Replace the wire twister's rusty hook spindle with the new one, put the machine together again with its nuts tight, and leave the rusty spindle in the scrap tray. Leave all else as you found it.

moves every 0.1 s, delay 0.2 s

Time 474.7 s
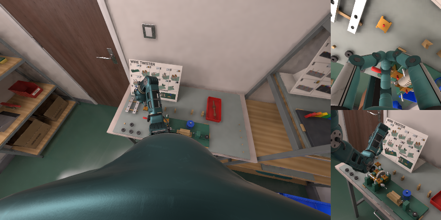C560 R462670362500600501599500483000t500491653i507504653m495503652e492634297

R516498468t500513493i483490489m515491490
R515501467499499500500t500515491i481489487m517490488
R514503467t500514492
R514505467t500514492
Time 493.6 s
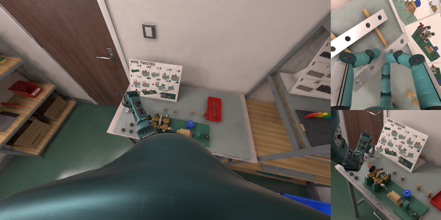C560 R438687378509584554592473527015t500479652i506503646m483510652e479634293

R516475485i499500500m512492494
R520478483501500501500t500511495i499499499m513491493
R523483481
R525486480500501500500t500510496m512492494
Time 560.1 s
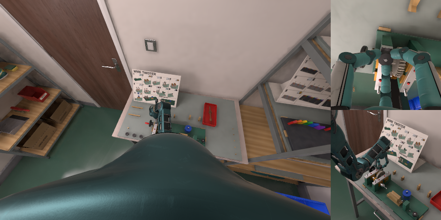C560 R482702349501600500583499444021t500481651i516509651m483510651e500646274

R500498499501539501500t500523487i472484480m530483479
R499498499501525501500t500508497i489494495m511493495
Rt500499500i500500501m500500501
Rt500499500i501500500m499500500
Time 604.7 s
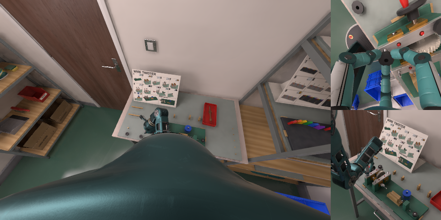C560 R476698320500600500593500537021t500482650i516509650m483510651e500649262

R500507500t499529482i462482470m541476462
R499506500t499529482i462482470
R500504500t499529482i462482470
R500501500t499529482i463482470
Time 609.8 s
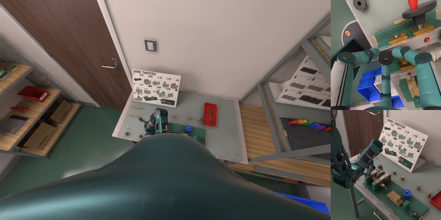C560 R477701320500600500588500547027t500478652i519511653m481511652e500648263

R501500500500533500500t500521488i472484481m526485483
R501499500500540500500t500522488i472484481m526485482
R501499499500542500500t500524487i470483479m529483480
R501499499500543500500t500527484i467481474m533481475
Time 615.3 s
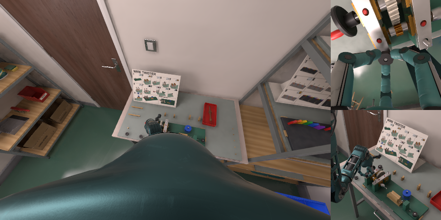C560 R477702320500600500547500412021t500481650i516509651m483510651e504649241

Ri501500500m499500500
Rt500499500m499501500
Rt500499499i500500499m499501499
R500500499t500498499i501501499m498501499
hold
Rt500499500
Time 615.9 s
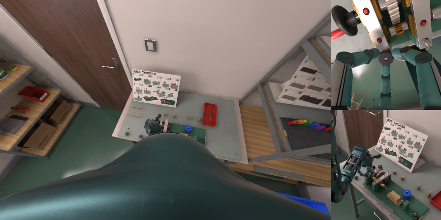C560 R477701320500600500548500412027t500478651i519511652m481511652e504649241

R500500500499489500500
R500500500499470500500t500501500
R501500500500456500500
R501500500500451500500
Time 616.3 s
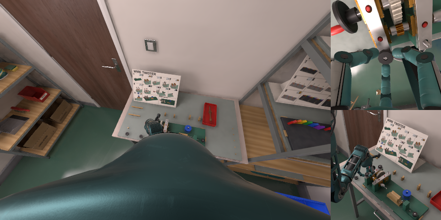C560 R477701320500600500558499419030t500476650i520511651m479512651e504649242

R500500501500450501500t500501500
R500500501500450501500
R500500501500451500500
R500500501500451500500t500501500
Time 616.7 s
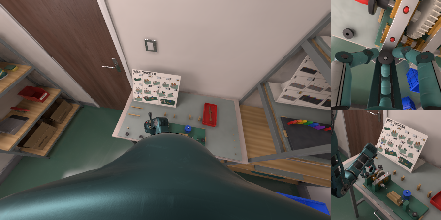C560 R477701320500600500597500478030t500477651i520512651m479512651e502649249

R500500501499459500500i501500500m499501500
R500500500499474500500t500498501i502501501m498501501
R500500500499487500500
Rt500498501
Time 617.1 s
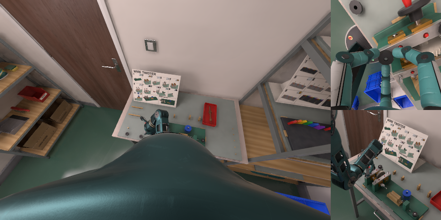C560 R477701320500600500591500541030t500478651i520512651m479512651e500649260

Rt500498501i501501501
Rt500497501
Rt500503501i497498501m504498501
Ri496498500
Rt500505500i495497500m504498500
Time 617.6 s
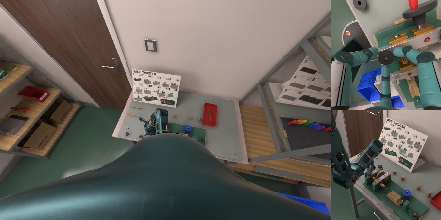C560 R477701320499600500588501547034t500475652i522513652m478513652e500648263

Rt500504499i495497498m505497498
Rt500514493i482489490m518490490
Rt500521489i474485483m526485484
R500499500500509499500t500518491i476486486m523487486
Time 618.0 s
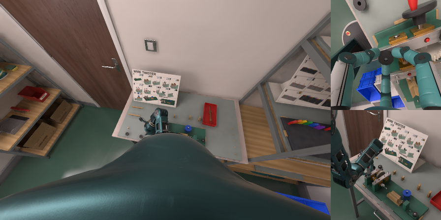C560 R477701320500600500588501547026t500479653i518511653m482511652e500648263

R500499500500526499500i477487486
R500499499501538500500
R501499499501542500500i478487487
R501499499500542500500t500519490i475486484m525485484
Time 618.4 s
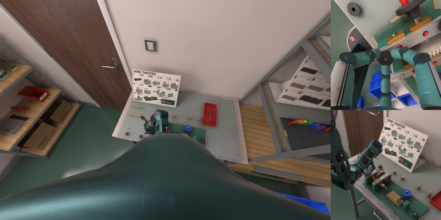C560 R477702320501600499597500524022t500481651i517510652m483510652e500649260

R500499499500542500500t500522488i473484481m528484481
R500499499501542500500t500524487i470483479m530483479
R501499499501542500500t500523487
R501498498501542500500
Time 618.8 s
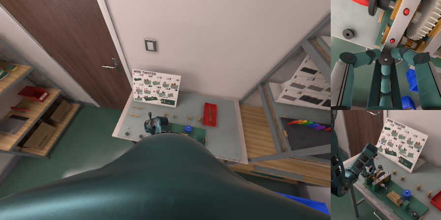C560 R477702320500600499592499462022t500481651i517510652m483510652e502649250

R500499498501541500500t500522488i471484480
R500498499501532500500t500512495i484491492m516491492
R500498499501516500500t500499500i499500500m501500500
Ri501500500m499500500
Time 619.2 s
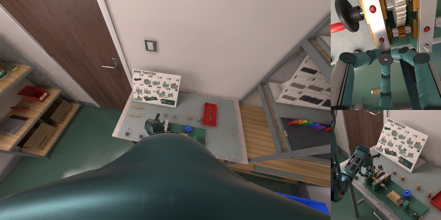C560 R477702320500600500554500416022t500481651i516510652m483510652e504649242

Rt500499499i501501499m499501499
Rt500499499i501501499m499501499
Rt500498499i501501499m498501499
Rt500496500i503501500m497502500
Rt500498500i502501500
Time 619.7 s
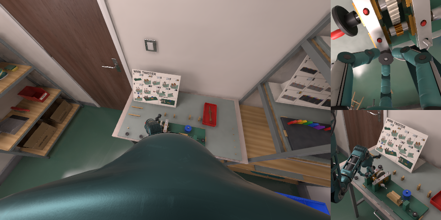C560 R477701320500600501547501412027t500478651i519511652m481511652e504649241

Rt500498500i502501500
Rt500499501i502501501
R500500500499489500500t500498501
R500500499499470500500
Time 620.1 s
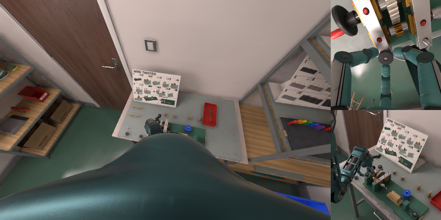C560 R477701320500600501547501412033t500476651i521512652m478513652e504649241

R500500500500456500500m499501501
R500500501500451500500
R500500501500450500500i501500500
R500500501500450500500
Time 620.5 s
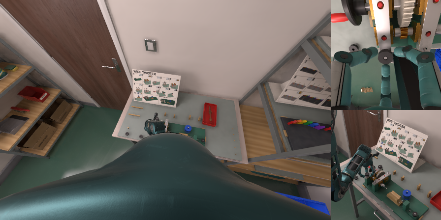C560 R477701320500600500577500436036t500474652i523513653m477513652e503649244

R500500501500450500500
R500500501499450500500
R501500500499459500500
R501500500499474500500
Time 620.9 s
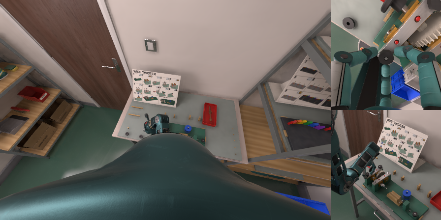C560 R477701320500600501600500506037t500474652i523513653m476514653e501649255

R500500500499488500500
R500500500500496500500
R500500500
hold
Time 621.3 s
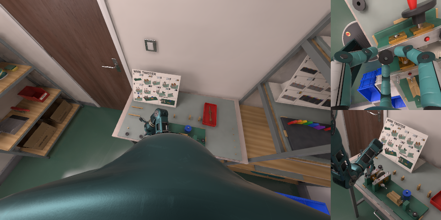C560 R477701320500600500588500547037t500474652i523514653m476514653e500648262

Rt500504501i495497500m505497500
hold
Rt500505500i495497500m505497500
Rt500504498i495497498m505497498
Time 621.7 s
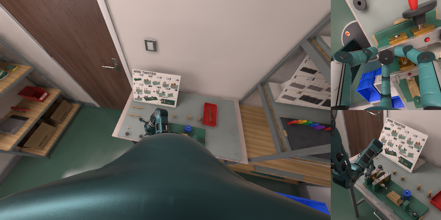C560 R477701320500600500588500547035t500474652i523513653m477513653e500648263

Rt500514494i482490491m517490491
Rt500517492i478487487m521488488
R500500500500509500500t500518491i477486485m522487486
R501499500500526500500i478487486
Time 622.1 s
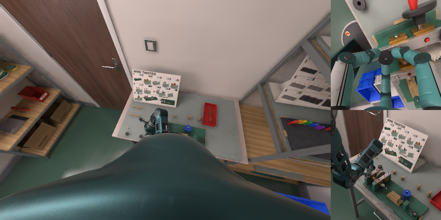C560 R477701320500600500588500547023t500480652i518510652m483510652e500648262

R501499499500538500500t500516492i479488487m521488487
R501499499500542500500t500517491i477487486m523487486
R501499499500542500500t500520490i474485483m526485483
R501499499500542500500t500522488i471484480m529484480
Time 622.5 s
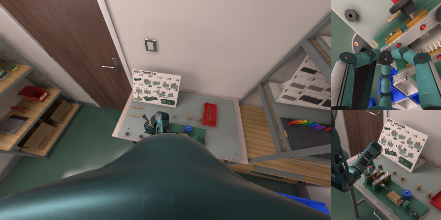C560 R477702320500600500600500509022t500481651i517510652m483510652e501649257

R501499499500542500500t500523487i470483479m530483479
R501499498501542500500
R500499498501543499500i471484479m529483479
R500499498500543500500i471484480
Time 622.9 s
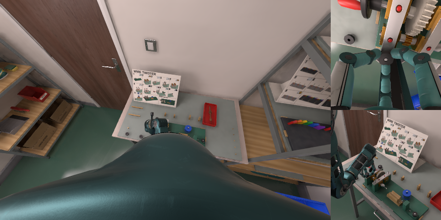C560 R477702320500600499586500449022t500481651i517510652m483510652e502649247

R500499499501533500500
R500499499501516500500
Ri471483479m530483478
hold
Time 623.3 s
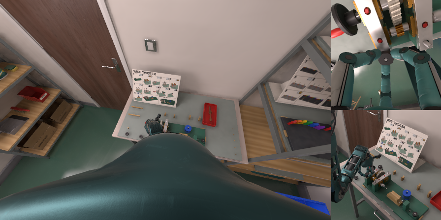C560 R477702320500600500548500412022t500481651i517510652m483510652e504649241

hold
Rt500512494i484491491m516490491
Rt500499500i499500500m501500500
Ri501500500m499500500
R500499499t500499500i501501500m499501500
Rt500499499i501501499m499501499
Rt500498499i501501499m498501499
Rt500497500i503501500m497502500
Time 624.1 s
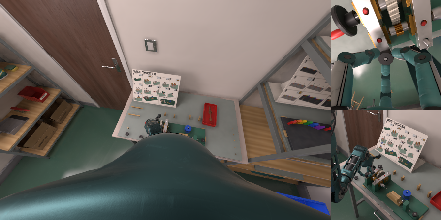C560 R477701320500600500547500412027t500478652i519511652m481511652e504649241

Ri502501500
R500500500500489500500i502501500
R500500500500469500500t500498500i502501500m498501500
R500500501500456500500t500498501m499501501
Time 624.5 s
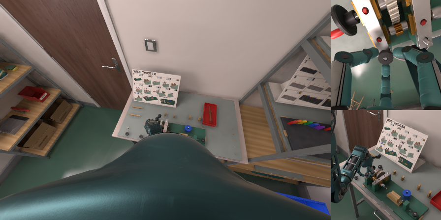C560 R477701320500600500549500413032t500475652i521512652m478512652e504649241

R500500501500451500500
R500500501500450500500
R501500501500450500500
R501500501500451500500
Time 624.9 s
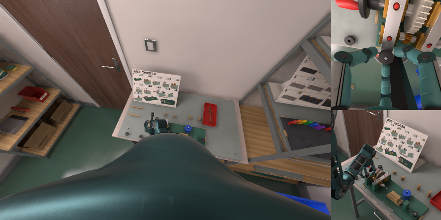C560 R477701320500600500592500460036t500473652i523513652m477513653e502649246

R500500501499451500500i501500501
R500500500499459500500
R500500500499474500500
R500500500499487499500
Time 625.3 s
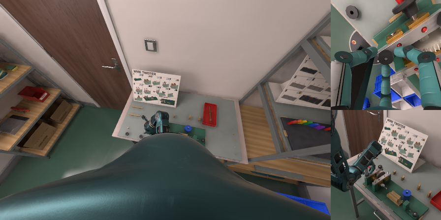C560 R477701320500600501595500531037t500473653i523513652m477513653e501649258

hold
R501499500500499500500
R501500500
Rt500505500i495497500m505497500
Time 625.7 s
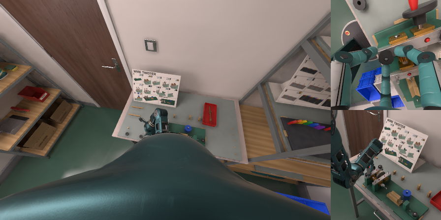C560 R477701320500600500588500548037t500473653i524514653m477513653e500648263

hold
Rt500505500i495497500m505497500
Rt500504499i495497498m505497498
Rt500515493i481489489m518489489
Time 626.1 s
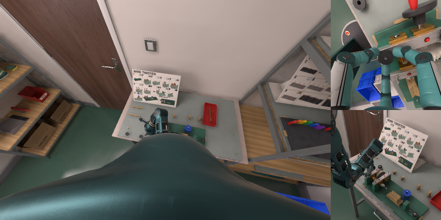C560 R477701320500600500588500548028t500477653i520511653m481511653e500648263

Rt500522488i473484481m526485482
R500499500500510500500t500519490i476486484m523487485
R500499500500526500500i476486485
R501498500500538500500t500521489i473485482m527485482
R501498499501542500500t500520489i474485483
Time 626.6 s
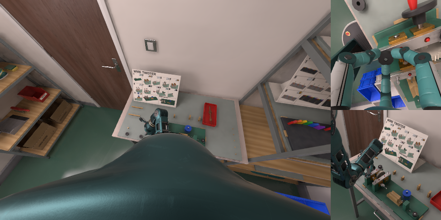C560 R477702320500600500590500543022t500480651i517510651m483510651e500649262

R501498499501542500500t500523487i471483480m529483479
R501499500500542500500t500526485i468482476m532481475
R501499500500542500500t500529482i465480472m535480471
R501498499501542500500t500528483
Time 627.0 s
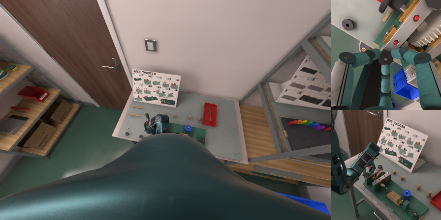C560 R477702320500600500599500485022t500480651i517510651m484510651e501649252

R501498499501542499500i466480473
R500499499501542499500
R500498500501532500500t500515493i481489489m520488489
R500498500501516500500t500499500i499500500m501500500
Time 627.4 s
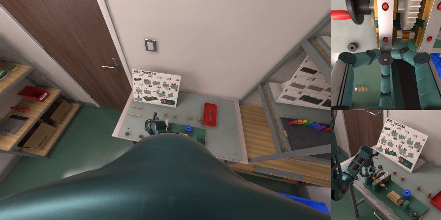C560 R477702320500600499571499430021t500481651i516509651m483510651e503649243

Rt500499500i501500500m499500500
R500499500t500499500i501500500m499500500
Rt500499499i501500499m499500499
Rt500498499i501501499m499501499
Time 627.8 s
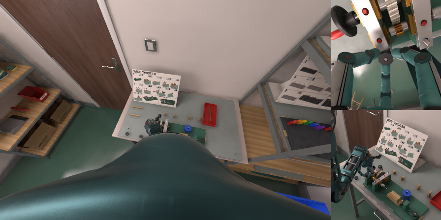C560 R477702320500600500547500412026t500479652i518511652m482511652e504649241

Rt500497500i502501499m498501499
Rt500498501
R500500499500489500500i502501500m498501500
R500500499499469500500t500498501i502501501m498501501
R500500500499455500500i502501501m498501501
R500500501500451500500
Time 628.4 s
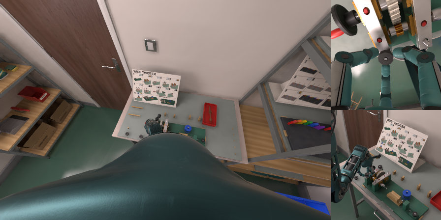C560 R477701320500600500553500415032t500476652i521512651m479512651e504649241

R501500501500451500500t500499500
R501500500500450501500t500499500
R500500500500450501500
R500500501500451500500i501501500
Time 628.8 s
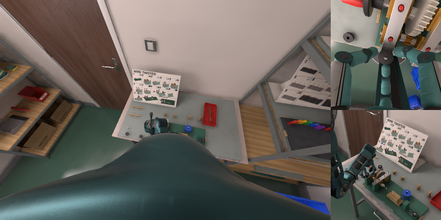C560 R477701320501600500595499468035t500474652i522513652m477513652e502649249

R500500501499459499500
R499500501499474500500
R499500500499487500500
hold
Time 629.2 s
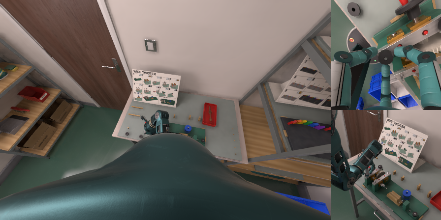C560 R477701320500600501593500537036t500473652i523513652m477513652e500649260

hold
R501500500
Rt500504500i497498500m504498500
hold
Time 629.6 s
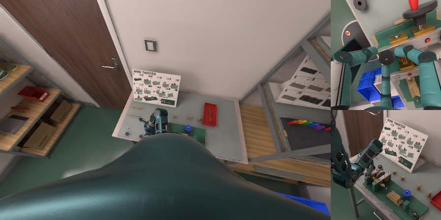C560 R476701320500600500588500547036t500473652i524514652m477513652e500648263

Rt500504500i497498500m504498500
Rt500504500i497498500m504498500
Rt500504500i497498500
Rt500499500i497498500
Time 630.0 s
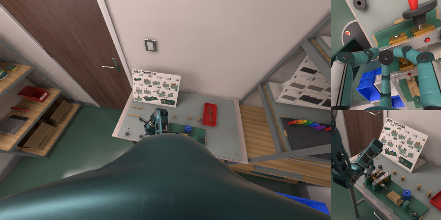C560 R477701320500600500588500547029t500477652i521512652m481511652e500648263

R500500500500509500500t500506497i493496497m508495496
R500500500500526500500t500519490i477487486m524486485
R500500500500538500500t500529483i466480474m535480472
R500500500501542500500t500529482i466480473m536479471
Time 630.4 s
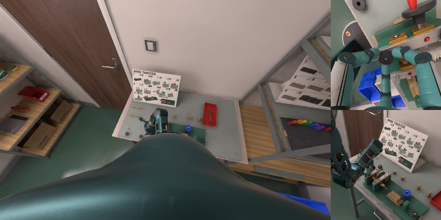C560 R477701320500600500590500543026t500479652i519511652m482510653e500649262

R501499499501542500500t500528483i467481474
R501499499501542500500t500527484i468481475
R501499499500542500500
R501499499500542500500
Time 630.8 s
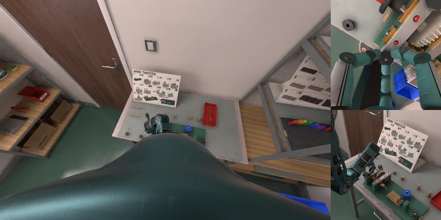C560 R477702320500600500599500485021t500482651i517510651m483510652e501649252

R501499499501542500500
R500499498501542499500
R500499499501532500500
R500499499501516500500
